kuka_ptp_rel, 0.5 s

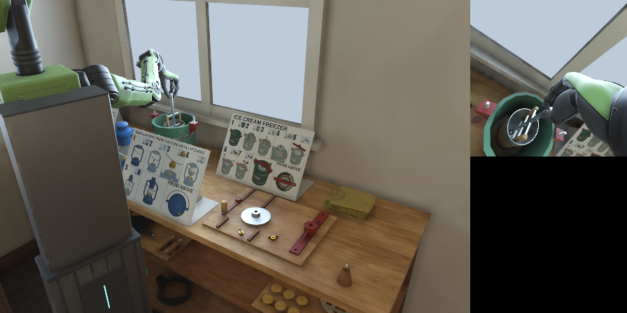R joints 51 48 51 -85 46, 525 -676 340, -3 -2 -100, 17 -99 2, 2, tips 16 36 124, 23 51 124, 6 55 125, -10 43 56. Torso joints 805. Base. Camera -1044 230 918, 69 -57 -46, -64 -76 -2

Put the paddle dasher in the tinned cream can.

PTP_REL {A1 -2.08, A2 -0.69, A3 -1.70, A4 3.05, A5 1.66}
GRIP(0.0)
